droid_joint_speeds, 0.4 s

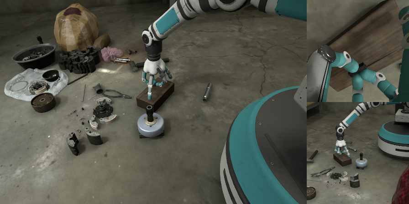R joints 55 79 50 0 51 -16, 454 -568 88, 0 0 -100, 77 -64 0, 8, tips 0 -12 132, 94 -30 143, 7 9 132, -7 10 132, -94 -30 143. Torso joints 70. Camera 513 219 686, -4 -74 -67, -99 10 -5

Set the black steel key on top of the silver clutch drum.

[0.00, -0.12, 0.09, 0.00, 0.02, 0.00, 1.00, 0.000, 0.000, 0.000, 0.000, 0.000, 0.000, 0.000, 0.000, 0.000, 0.000, 0.000, 0.000, 0.000, 0.000, 0.000, 0.000]
